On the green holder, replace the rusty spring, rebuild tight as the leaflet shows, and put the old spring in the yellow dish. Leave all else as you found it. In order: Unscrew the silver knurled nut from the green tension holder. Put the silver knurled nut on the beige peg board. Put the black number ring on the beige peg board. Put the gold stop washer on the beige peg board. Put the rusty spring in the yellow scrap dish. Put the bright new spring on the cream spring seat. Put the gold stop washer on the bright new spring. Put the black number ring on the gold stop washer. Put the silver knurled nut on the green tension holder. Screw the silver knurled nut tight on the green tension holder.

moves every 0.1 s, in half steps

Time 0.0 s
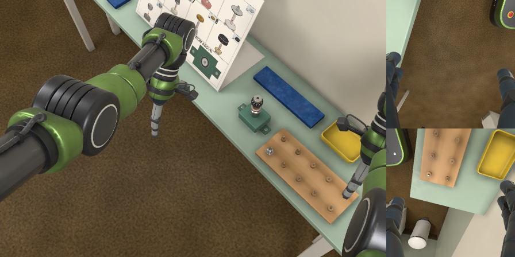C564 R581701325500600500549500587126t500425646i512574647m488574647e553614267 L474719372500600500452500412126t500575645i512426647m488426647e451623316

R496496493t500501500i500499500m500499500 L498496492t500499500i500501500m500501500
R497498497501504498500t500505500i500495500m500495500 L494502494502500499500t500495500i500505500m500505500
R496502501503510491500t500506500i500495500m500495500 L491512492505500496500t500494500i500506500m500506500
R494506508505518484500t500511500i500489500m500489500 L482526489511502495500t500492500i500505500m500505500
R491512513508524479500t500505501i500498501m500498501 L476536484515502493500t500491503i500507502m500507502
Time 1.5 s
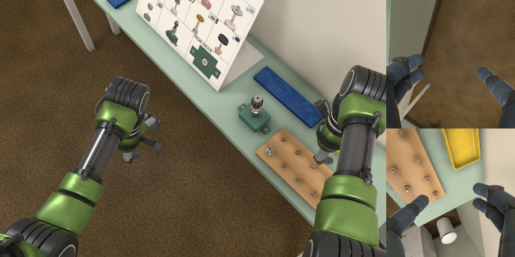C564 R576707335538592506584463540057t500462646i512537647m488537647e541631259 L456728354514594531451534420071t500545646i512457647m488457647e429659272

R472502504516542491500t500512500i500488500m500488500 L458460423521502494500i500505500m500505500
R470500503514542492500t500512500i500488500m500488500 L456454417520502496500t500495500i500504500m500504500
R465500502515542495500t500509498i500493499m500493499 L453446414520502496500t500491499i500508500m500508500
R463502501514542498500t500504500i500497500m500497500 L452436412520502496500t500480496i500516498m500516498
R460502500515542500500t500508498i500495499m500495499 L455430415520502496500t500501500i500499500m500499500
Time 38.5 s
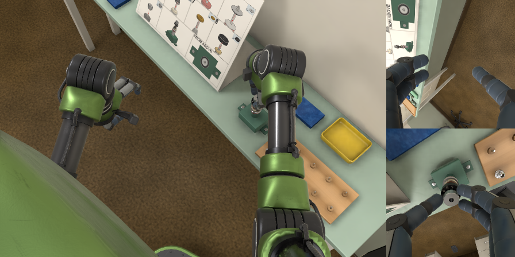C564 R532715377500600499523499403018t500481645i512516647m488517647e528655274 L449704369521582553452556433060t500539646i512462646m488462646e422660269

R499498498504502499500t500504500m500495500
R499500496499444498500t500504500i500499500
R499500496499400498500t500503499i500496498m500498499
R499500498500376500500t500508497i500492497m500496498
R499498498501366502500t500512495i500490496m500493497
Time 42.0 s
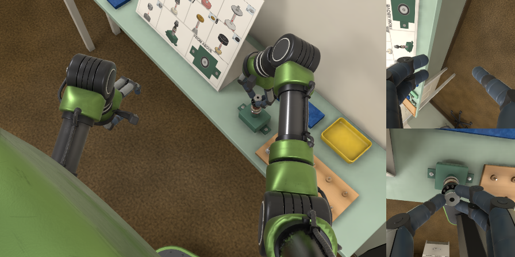C564 R531715377502600500584498446010t500486644i512514646m488512646e531653280 L449704369521582553452556433060t500539646i512462646m488462646e422660269

R499498496499360502500i500488495
R499496496499362502500t500514494
R501496496499368502500
R501496496498380501500t500511496i500491497m500492497
R501496498498416501500t500504499i500497499m500497499
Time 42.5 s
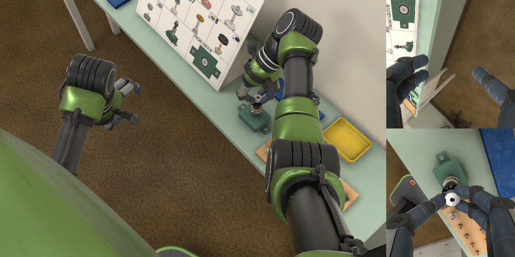C564 R531715377501600501592499539010t500486644i512514646m488512646e534641298 L449704369521582553452556433060t500539646i512462646m488462646e422660269

R499498498498462501500t500499500i500501500m500501500
R500498500498526501500t500498500i500502500m500502500
R500498500500578500500t500497500i500503500m500503500
R500500500502614499500t500496500i500504500m500504500
R499500498502632499500t500494500i500505500m500507500
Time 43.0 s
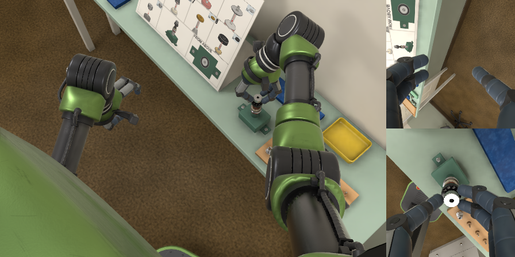C564 R531715377501600499600499504019t500481645i512518646m488517646e535643295 L449704369521582553452556433060t500539646i512462646m488462646e422660269

R499498498502638501500
R499498498502640501500t500497500
R499498498502640501500t500499501
R499498498502638499500t500502501i500496500m500497500
R500498500504632499500t500509500m500491500
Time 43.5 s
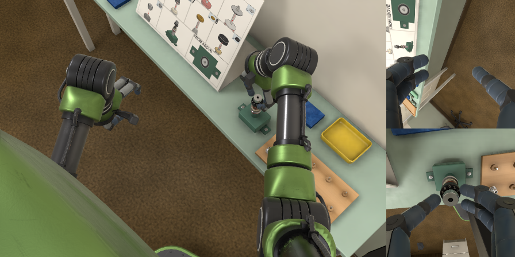C564 R532715377500600498555498417024t500478645i512520646m488520646e531653278 L449704369521582553452556433060t500539646i512462646m488462646e422660269

R501498502504620499500t500505500i500496500m500494500
R501498502506582498500t500505500i500496500m500496500
R502498499504534499500t500499500i500496500m500497500
R501498498501472498500t500501500i500501500m500501500
R499500496499420498500t500505498i500497499m500497499
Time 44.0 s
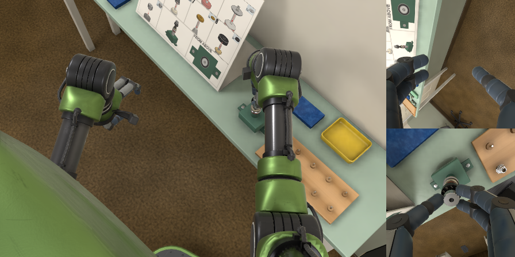C564 R532715377501600499525499403016t500483646i512516646m488515646e528656274 L449704369521582553452556433060t500539646i512462646m488462646e422660269

R499498496500386500500t500513495i500492497m500492497
R499498496501370502500t500518492i500487495m500488495
R499498496501362502500i500490496m500489496
R499496496501360502500
R499496496499360502500t500515494
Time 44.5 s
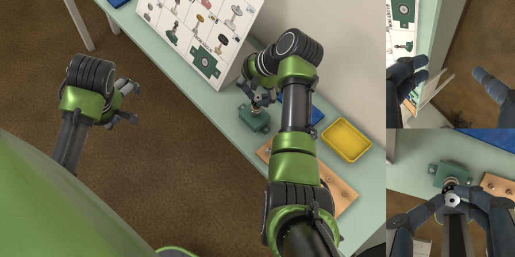C564 R531715377502600500594498465010t500485644i512513645m488512645e533651284 L449704369521582553452556433060t500539646i512462646m488462646e422660269

R499496496499362502500i500490496
R499496496499366502500
R501496496499380502500t500511495i500492497m500492497
R499496496496416501500t500504499i500497499m500497499
R499496496498462501500t500499500i500501500m500501500
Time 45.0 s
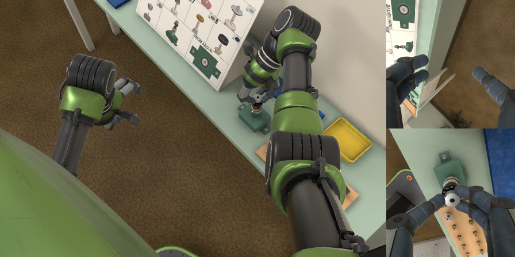C564 R531715377501600500589499546012t500485645i512514646m488513646e534639300 L449704369521582553452556433060t500539646i512462646m488462646e422660269

R499496498498524501500t500498500i500502500m500502500
R499496498500576500500t500497500i500503500m500503500
R499498498500614500500t500496500i500504500m500503500
R499498498500630500500t500495500i500505500m500506500
R499498498502638499500t500496501i500504501
